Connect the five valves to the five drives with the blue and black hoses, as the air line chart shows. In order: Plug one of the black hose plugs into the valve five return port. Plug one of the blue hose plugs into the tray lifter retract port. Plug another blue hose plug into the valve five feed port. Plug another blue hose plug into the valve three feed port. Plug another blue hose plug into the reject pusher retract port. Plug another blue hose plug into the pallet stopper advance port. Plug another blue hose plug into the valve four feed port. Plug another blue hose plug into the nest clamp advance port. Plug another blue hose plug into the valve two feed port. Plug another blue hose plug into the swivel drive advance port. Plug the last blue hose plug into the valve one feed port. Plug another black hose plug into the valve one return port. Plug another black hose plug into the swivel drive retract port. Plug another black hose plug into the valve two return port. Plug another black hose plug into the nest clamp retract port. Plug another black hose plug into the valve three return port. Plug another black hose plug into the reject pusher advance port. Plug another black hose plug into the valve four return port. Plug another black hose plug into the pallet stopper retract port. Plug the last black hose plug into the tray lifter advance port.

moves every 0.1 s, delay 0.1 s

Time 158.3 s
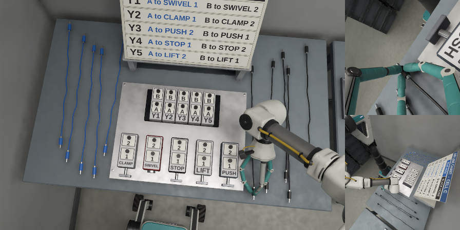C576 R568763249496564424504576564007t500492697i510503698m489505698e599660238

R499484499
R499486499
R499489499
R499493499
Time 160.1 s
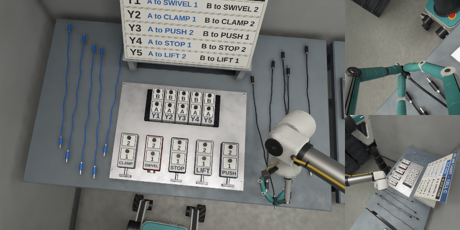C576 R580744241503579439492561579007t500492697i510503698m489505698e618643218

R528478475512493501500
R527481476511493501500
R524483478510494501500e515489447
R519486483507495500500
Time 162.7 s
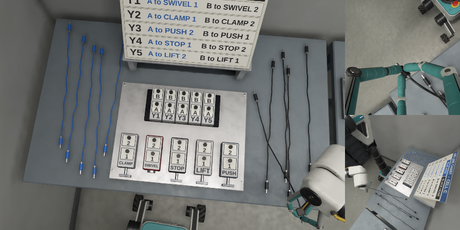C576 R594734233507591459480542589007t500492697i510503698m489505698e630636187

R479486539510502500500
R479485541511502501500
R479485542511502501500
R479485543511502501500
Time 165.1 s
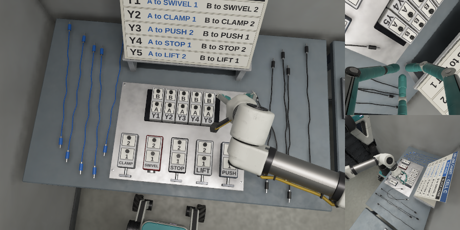C576 R544725318505589545499455589012t500487699i511506699m489506699e611643229

R471527522515502501500e482532513
R474524518513502501500
R480519514511502500500
R486514511508501500500
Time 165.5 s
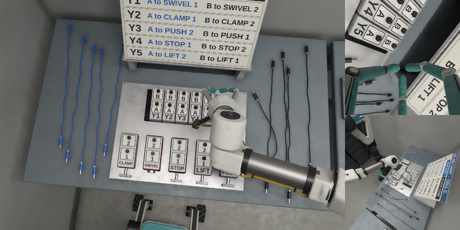C576 R534734327506581559502441581012t500487699i511506699m489506699e604654235

R492508506
R495503502
hold
hold
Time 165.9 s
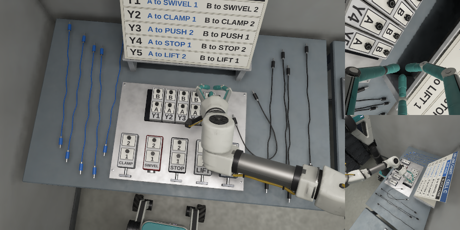C576 R531738330506577564503436577012t500487699i511506699m489506699e600659237

hold
R505500499501502503500t500499500
R511502499502503506500t500498500i502501500m498501500
R520504499502505511500
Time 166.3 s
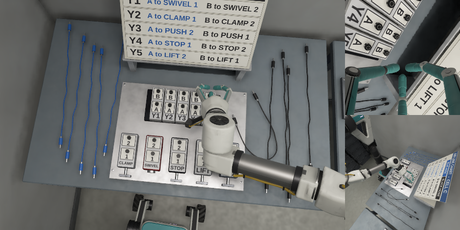C576 R532738330505576564505435576013t500487699i511507699m489506699e601660236

R526506499503506515500t500498500i502501500
R531507498503507517500
R533507498503507518500t500498500i502501500m498501500e525504463
R533506498504507518500
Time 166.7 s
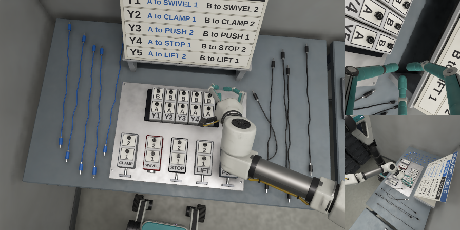C576 R540741330497575566521436574018t500484699i513508699m487507699e608662227

R533508498504507518500t500498500m498501500
R534510498504507518500t500499500
R535514497503507518500t500499500i501501500m499501500
R536520498503508518500
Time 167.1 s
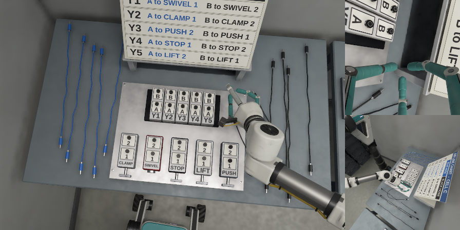C576 R551744330488571570541439568022t500482699i515509699m485509699e615664215

R537524498504508518500t500499500i501501500m499501500
R539528498504508518500i501500500
R539529498504507518500
R536528498503506516500
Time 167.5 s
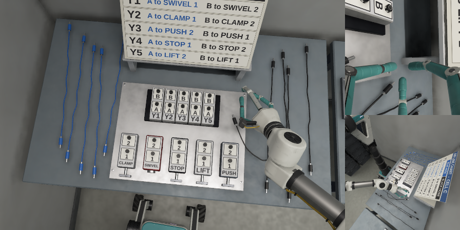C576 R564752330480565574559448562024t500481699i516509700m484510699e617670204

R532526498503506514500t500499500
R525520498502505511500
R518515498502504509500
R510507499
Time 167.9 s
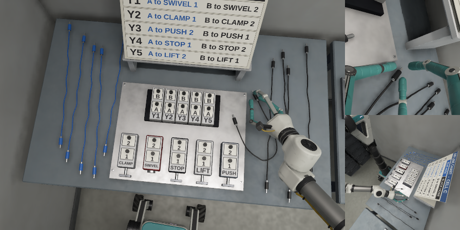C576 R574760330475559577571457556025t500481699i516509700m484510699e616678196

hold
hold
hold
R499504505500497500500
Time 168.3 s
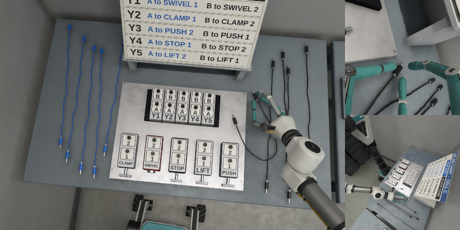C576 R576762330474557578573459555025t500480699i516509700m484510699e615681194

R499509509500494500500i499500500
R500511511500493500500t500501500
R499510508500494500500t500502500m501499500
R499508504t500504499i495497499m505497499
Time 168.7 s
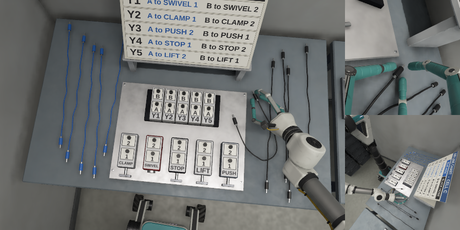C576 R576765333469557576569459559024t500481699i516509699m484510699e614681198

R498506500t500502500i498499500m501499500
R498505499t500501500i498499500m501499500
R499504498t500504499i494497498m506497498
Rt500504499i494496498m506496498
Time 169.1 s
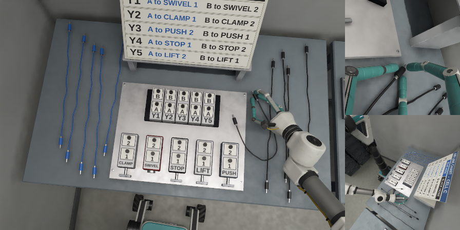C576 R576767334467557575568459561016t500486699i512508699m487508699e612681200

R501503499500500499500i495497498
R501502499t500502500m504496499
hold
Ri499499500
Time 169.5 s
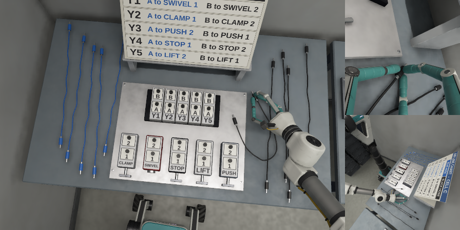C576 R575767334467557575568459561008t500489698i507504697m490508698e612682200

Rm504495498
hold
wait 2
R500499499
R500496499
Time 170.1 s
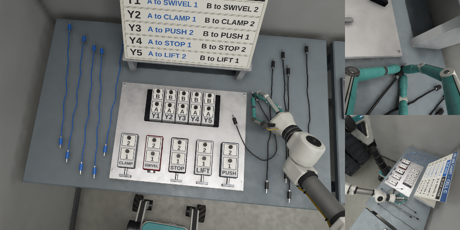C576 R576767334467557575568459561007t500489698i506503697m490508698e612682200

R500491499
R500487499m502496499
R499482499t500502500i501501501
R498480499
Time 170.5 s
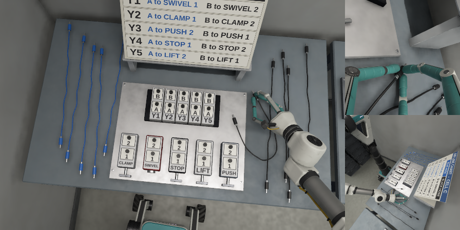C576 R576766334467557575568459561008t500488698i506503697m490507698e613680200

R499478499
R499477499t500503499i499500500
R499478499
R499481499
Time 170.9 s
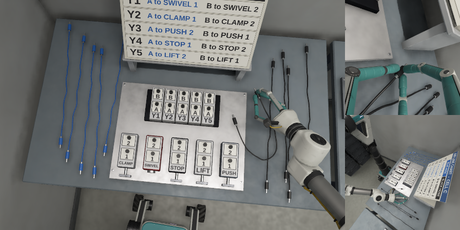C576 R576759334468557575568459561009t500487699i507504698m490507698e616675200

R499488499
R499493499
hold
hold
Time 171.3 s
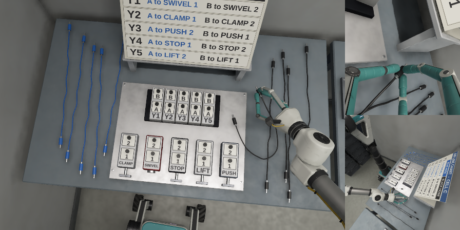C576 R576755334468557575568459561008t500488699i506504698m490507698e618672200

hold
hold
hold
hold
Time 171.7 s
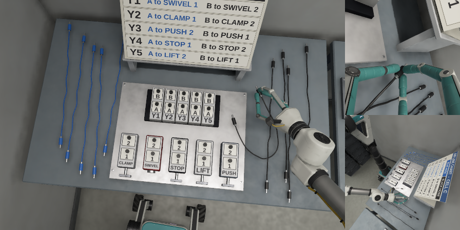C576 R576754334467557575568459561008t500488699i506504698m490507698e618671200

hold
hold
hold
hold
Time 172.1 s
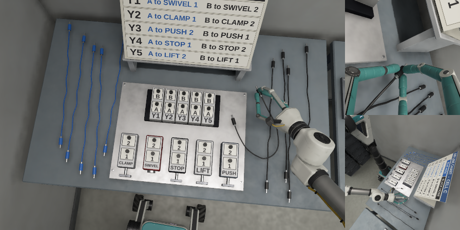C576 R576754334467557575568459561008t500488699i506504698m490507698e618671200

hold
hold
hold
hold
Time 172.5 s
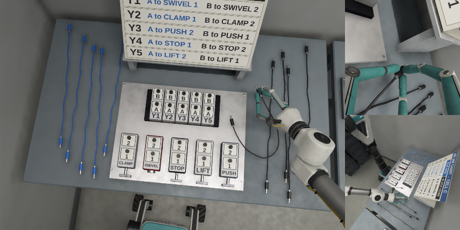C576 R576754334467557575568459561008t500488699i506504698m490507698e618671200

hold
hold
hold
hold
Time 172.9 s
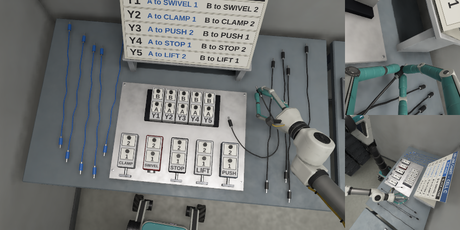C576 R576754334467557575568459561008t500488699i506504698m490507698e618671200

hold
hold
hold
hold
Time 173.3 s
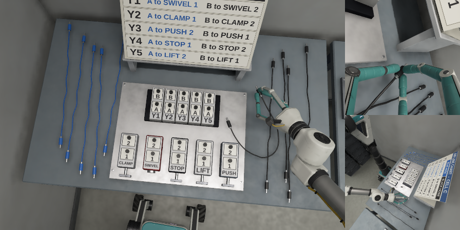C576 R576754334467557575568459561008t500488699i506504698m490507698e618671200

hold
hold
hold
hold
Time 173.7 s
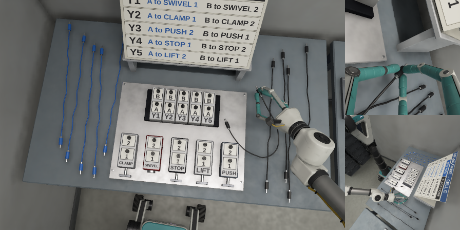C576 R576754334467557575568459561008t500488699i506504698m490507698e618671200

hold
hold
hold
hold
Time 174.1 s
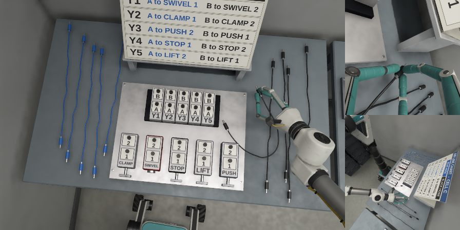C576 R576754334467557575568459561008t500488699i506504698m490507698e618671200

hold
hold
hold
R496496499500497497500
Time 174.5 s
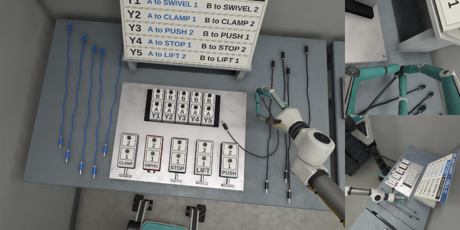C576 R576754334467557575568459561008t500488699i506504698m490507698e618671200

R494493498501494494500
R491489498502490490500
R488487498502488487500
R487485498502486485500
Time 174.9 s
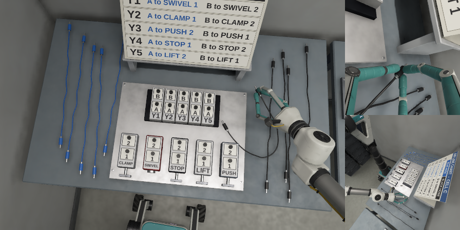C576 R575753333466558574562455564008t500488699i506504698m490507698e619668201

R486485499502485485500
R486485498502484484500
R486485498502484484500
R485485497502484484500
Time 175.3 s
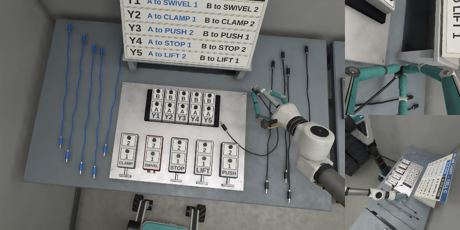C576 R570749333465562570541443571008t500488699i506504698m490507698e620658207

R486486497502485484500
R487489498502485484500
R488491498502485484500
R488493499502484484500
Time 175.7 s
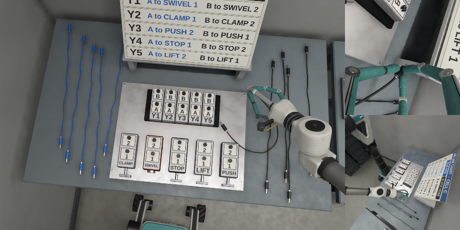C576 R566745332465567566516436575008t500488699i506504698m490507698e620647213

R488493499501484484500
R487493499502484484500
R487493498502485484500
R487494498502485484500
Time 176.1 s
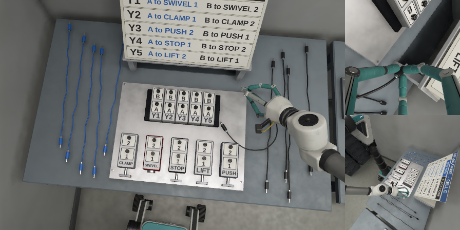C576 R562743332466572561490433573008t500488699i506504698m490507698e617637220

R487494498502485485500
R487493499502486487500
R489495498501489488500e487483517
R492496498501490489500e488487515
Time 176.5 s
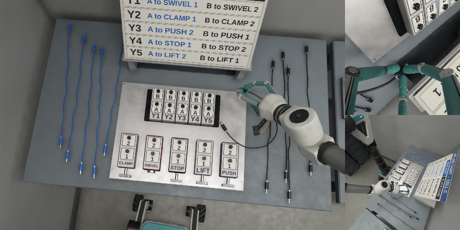C576 R558742331469576557466435568008t500488699i506504698m490507698e613629227

R492497498501490488500
R490497497501488487500
R488497496501487486500
R489495497502487486500
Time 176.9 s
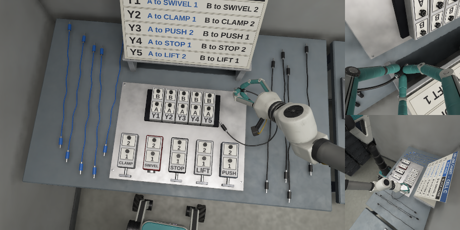C576 R556741331472579555449439561008t500488699i506504698m490507698e610624231

R490495498502489488500
R493496498502492491500
R495497498501495494500e482488516
Re483489515
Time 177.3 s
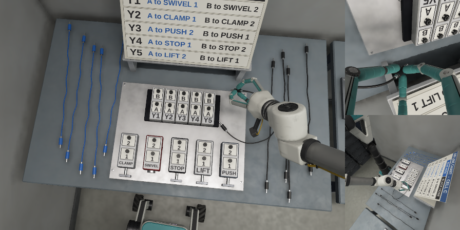C576 R553740330476581553433446552008t500488699i506504698m490507698e608621233

Re484490514
Re486491512
Re486492512
Re486492512
hold
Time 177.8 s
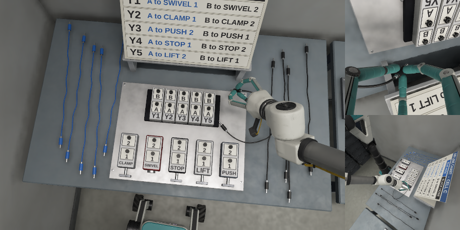C576 R553740330477582552431448551008t500488699i506504698m490507698e607620234

hold
R497499498501497497500e502504498
R494499499501494494500
R489499499502490490500t500504499m502497500
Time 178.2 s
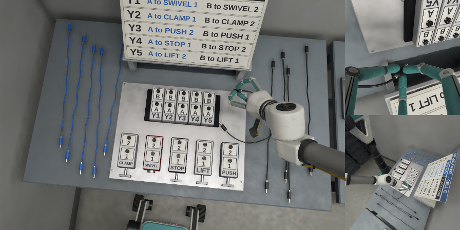C576 R552740330478582553429449549008t500488699i506504698m490507698e608621234

R487498500502487487500
R486497500503486485500
R485497499502485484500m504497499
R485498498502485484500e490498511
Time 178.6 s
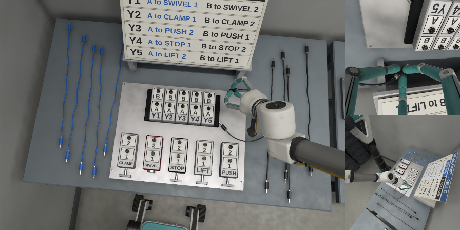C576 R549740330482584552416459537008t500489699i506504698m489507699e605619237

R485499499502485484500
R486499499502485484500e489500511
R486499499503485484500
R486499499503485484500e488500510
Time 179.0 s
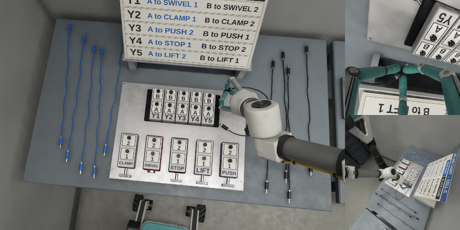C576 R545740330489585551405475520008t500489699i506504698m489507700e600618241

R486499499503485485500
R486499499502485484500e486499511
R485499499502485484500
R484500498502485484500e488504511
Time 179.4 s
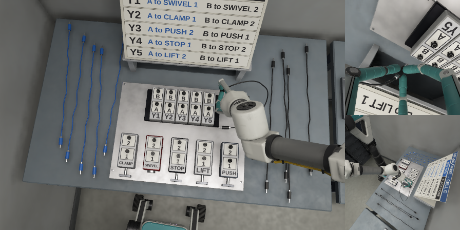C576 R541740330495585553400493501008t500489699i506504698m489507700e596617245

R485502499503485484500e490508510
R484505499503485485500e491514509
R483509499503485485500e490517509
R484509499502486486500e491519508
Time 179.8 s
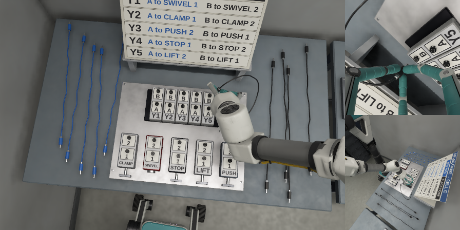C576 R536741330501584555402512483008t500489699i506504698m489507700e591619249

R485507498502488487500e493519506
R488505499502490490500e496516503
R491505498501493492500t500502499m505496498e498515502
hold
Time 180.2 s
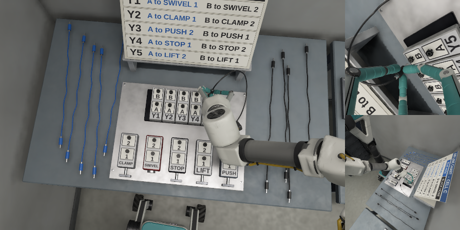C576 R532745330505582557408526470008t500489699i506504698m489507700e588625252

R497498500501498498500
hold
hold
hold
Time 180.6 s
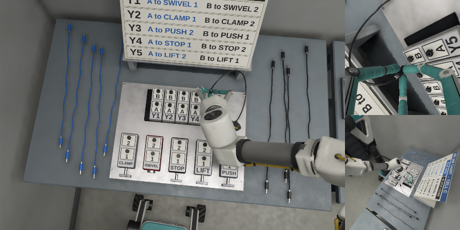C576 R531744330505581558410529468008t500488698i506504698m490507699e588627252

hold
hold
R499502499
R500506499e504511497
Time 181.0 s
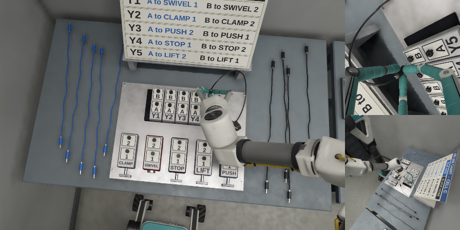C576 R531745330505581558410528468008t500488698i506504698m490507699e588627252

R500508499e506517496
R500509499e507519495
R500505500e506516495
R499507499e505516496
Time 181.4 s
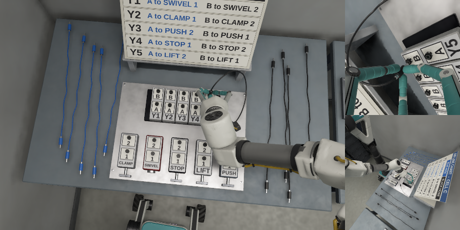C576 R531747330505582558409528468008t500488698i506504698m490507699e589631251

R498504500e505515495
R498505499e505515495
R498503499e505514495
R499504499e505513495
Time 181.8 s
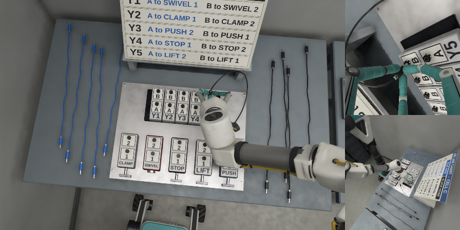C576 R531749330505581558410528468008t500488698i506504698m490507699e590636250

hold
hold
hold
Rt500498502i504502502m496502502
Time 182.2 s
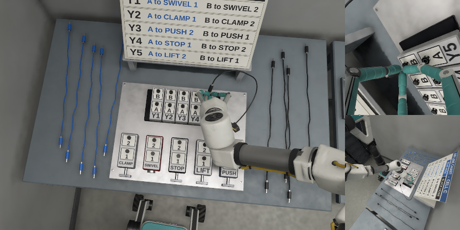C576 R531751330505582558410528468003t500491698i506504698m494504698e591639249

hold
hold
hold
hold
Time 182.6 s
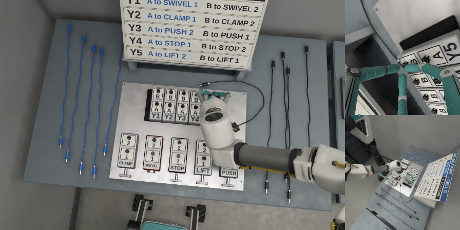C576 R531750330505581558410528468010t500488700i510506700m490506700e591639249

R499497499
R500491496499501501500t500498500i502501500m499501500e508502494
R502483492498502502500m498501500e516503488
R504474487496504504500t500496500i504502500m497502500e523503481
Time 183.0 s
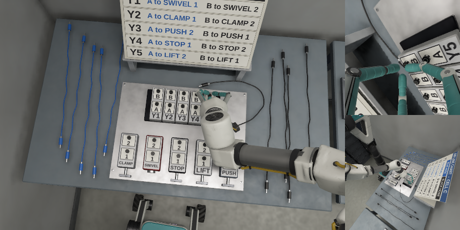C576 R532749330505582557409528469012t500487700i511506700m489506700e592639248

R508467484494505506500t500498500i502501500m498501500e526495478
R514467483492507508500t500497500i502501500m498501500
R520473483491509510500
R526481484490511511500t500499500
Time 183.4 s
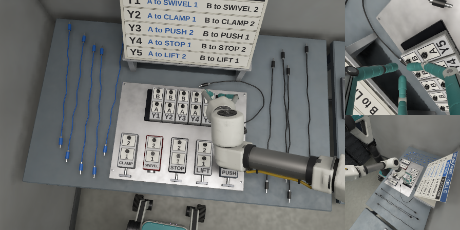C576 R535740324502586551406519473019t500484700i514508700m487508700e600638242

R530486484488512513500t500499500i502501500m498501500
R533489483487512513500
R534490482487512514500
R535489482488512513500
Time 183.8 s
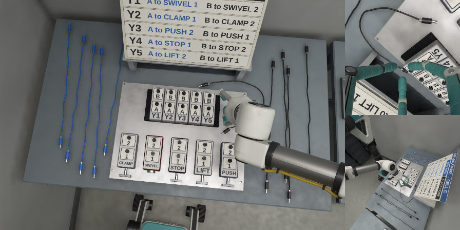C576 R545736318495592539401501485022t500482700i515509700m485509700e609632233

R535490482487512513500t500499500
R535490483487512513500e517487474
R534490483487512514500i501500500m499500500
R534489483488512514500
